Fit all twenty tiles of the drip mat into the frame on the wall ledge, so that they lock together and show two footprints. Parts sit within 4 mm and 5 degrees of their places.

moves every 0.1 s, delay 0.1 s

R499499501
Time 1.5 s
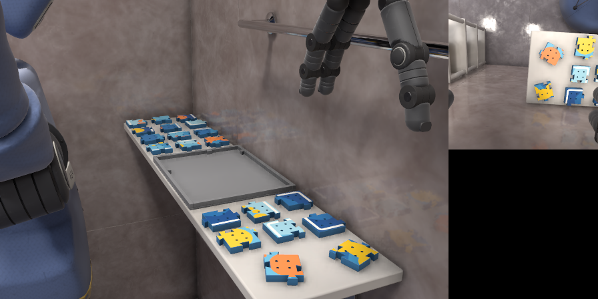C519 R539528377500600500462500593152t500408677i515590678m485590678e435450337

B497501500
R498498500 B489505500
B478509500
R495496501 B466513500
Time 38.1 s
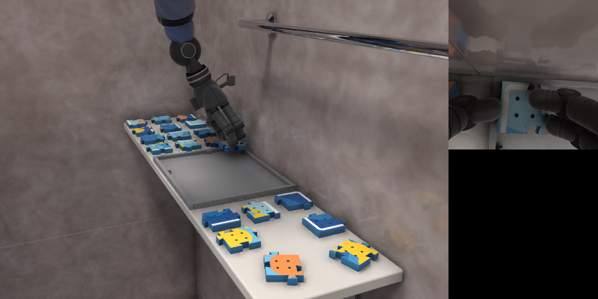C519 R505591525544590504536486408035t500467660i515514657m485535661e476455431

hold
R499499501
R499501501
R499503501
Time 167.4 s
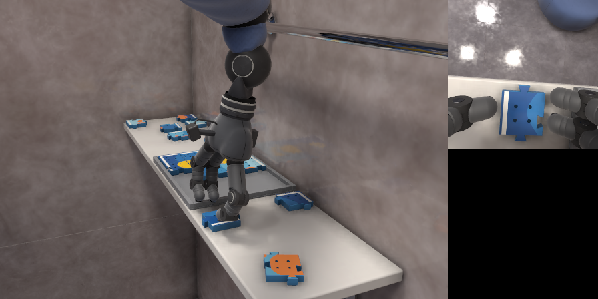C519 R494591430478597498461493592053t500461662i515537664m485537664e464471343

R500503501
R500507501
R500510502
R500509502
R500507501
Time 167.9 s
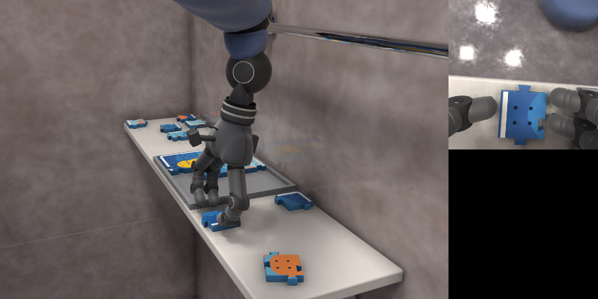C519 R495594431477597498460493592053t500461662i515537664m485537664e465472343

R499505500
hold
R499499501
hold
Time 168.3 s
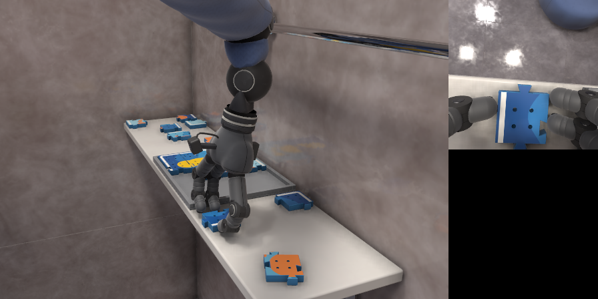C519 R495597431478597498461493592053t500461662i515537664m485537664e465474344

hold
Rt500504497i500496496m500496496
Rt500512496i500488496m500488496
hold
Rt500497502i500490499m500502501
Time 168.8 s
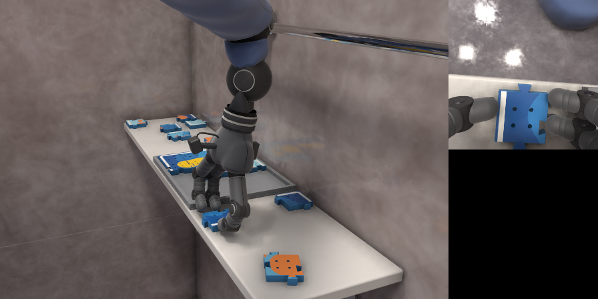C519 R495597431478597498461493592046t500465660i515533661m485534661e465474344

Rt500497502i500500499m500500499
Rt500499501i500501499m500499499
Rt500502499i500500499m500497497
Rt500503497m500497498
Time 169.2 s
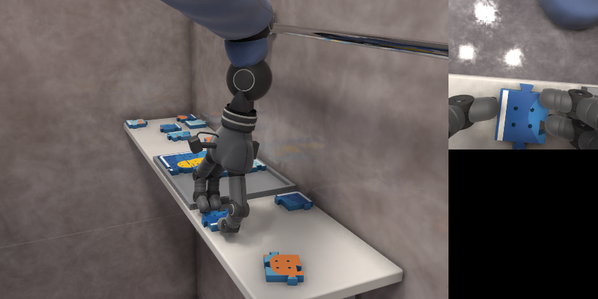C519 R495597431478597498461493592043t500464662i515526659m485534661e465474344

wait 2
Ri500499500
Rt500503499m500496499
R498498501i500498500
R499497501t500504498m500495498
hold
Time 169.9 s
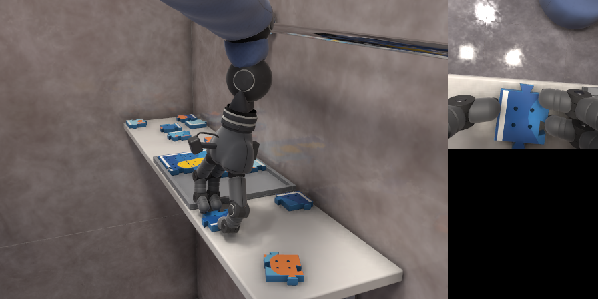C519 R495597431478597498461493592041t500465659i515524659m485534660e465474344

R499495501t500505497i500498499m500494498
R499494501t500505498m500493498
R499491500i500498499
R499490500t500506498m500492497
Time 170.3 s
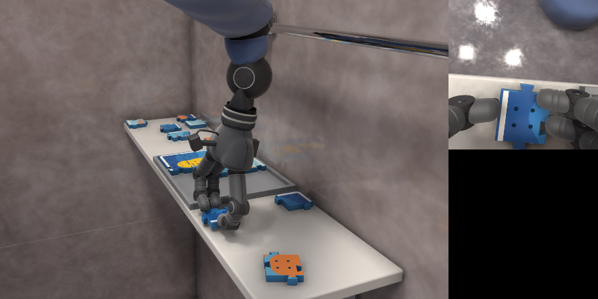C519 R495596431478597498461493592040t500466659i515522658m485534660e465473344

R499489500i500498500m500491497
R499490501
R499493501t500507497i500498499e500496502
Rt500508497m500490496
